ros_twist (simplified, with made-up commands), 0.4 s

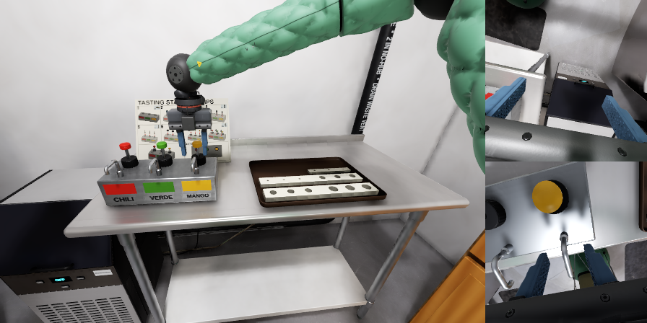R 676 83 1110, 0 0 -100, -2 -100 0, 50. L 485 516 1200, 0 0 -100, 0 100 0, 110. Base. Head -6 27. Camera 150 -4 1342, 88 -10 -46, -10 -99 0

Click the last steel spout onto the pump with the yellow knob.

right_twist: {linear: {x: 0.011, y: -0.145, z: 0.106}, angular: {x: 0.00, y: 0.00, z: 0.00}}
right_gripper: {position: 0.050}
left_twist: {linear: {x: 0.000, y: -0.001, z: 0.000}, angular: {x: 0.00, y: 0.00, z: 0.00}}
left_gripper: {position: 0.110}
cmd_vel: {linear: {x: 0.000, y: 0.000}, angular: {z: 0.000}}
head: {pan: 0.00, tilt: 0.00}
